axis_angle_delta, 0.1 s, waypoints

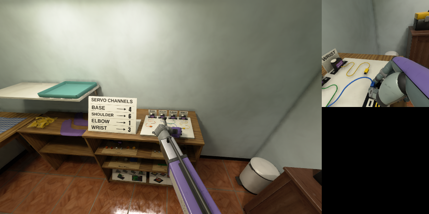R 704 257 58, 69 15 -71, 18 -98 -2, 0, tips 16 41 122, 16 63 122, 7 32 70, -8 28 64, -17 31 57. Base. Camera 42 196 705, 81 23 -55, 27 -96 0

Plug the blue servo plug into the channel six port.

position: -0.1 0.0 -0.6; rotation: -0.96 -0.27 -0.04 0.3; thumb: 0.1 1.3 -0.5; index: 0.1 -1.2 -0.3; middle: 0.0 0.0 0.1; ring: 0.0 0.0 -0.1; little: 0.1 0.0 0.1
base: -0.1 0.0 0.0
